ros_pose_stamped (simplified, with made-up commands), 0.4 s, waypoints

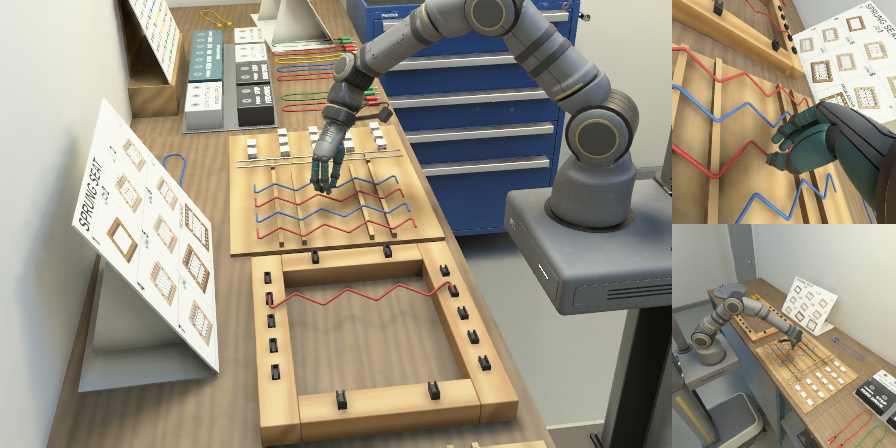R 491 -187 49, 0 0 -100, 68 74 1, 11, tips 13 28 105, 20 52 106, 5 51 106. Base. Camera 636 1123 743, -10 -85 -51, -99 13 -2
pose: {position: {x: 0.4908, y: -0.1869, z: 0.0486}, orientation: {x: 0.363, y: 0.932, z: 0.003, w: 0.001}}
gripper: {position: 0.0113}
thumb: {thumb_x: 0.0127, thumb_y: 0.0276, thumb_z: 0.1048}
index: {index_x: 0.0201, index_y: 0.0515, index_z: 0.1055}
middle: {middle_x: 0.0054, middle_y: 0.0515, middle_z: 0.1055}
base: {forward: 0.0000, left: 0.0000, turn_left: 0.000}

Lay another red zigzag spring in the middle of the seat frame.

pose: {position: {x: 0.4911, y: -0.1859, z: 0.0269}, orientation: {x: 0.363, y: 0.932, z: -0.002, w: 0.001}}
gripper: {position: 0.0112}
thumb: {thumb_x: 0.0129, thumb_y: 0.0282, thumb_z: 0.1048}
index: {index_x: 0.0201, index_y: 0.0509, index_z: 0.1056}
middle: {middle_x: 0.0054, middle_y: 0.0507, middle_z: 0.1056}
base: {forward: 0.0002, left: 0.0002, turn_left: 0.000}
